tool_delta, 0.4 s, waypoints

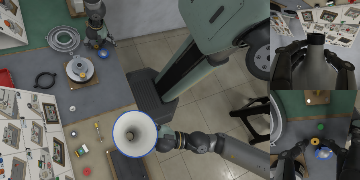R -44 746 500, 0 100 1, 93 0 36, 28, tips 0 -24 145, 23 91 138, 0 22 146, -23 94 136. L 110 592 58, -99 12 10, -10 -3 -99, 38, tips 0 29 145, 23 -25 146, 0 -26 146, -23 -33 146. Base. Camera 766, 19 92 35, 98 -20 0

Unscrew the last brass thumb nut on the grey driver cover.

R492496418500500516501t500500500i500511492m500500500r500508493 L500500500500500500485t500490498i500505499m500507499r500505499 B500500500
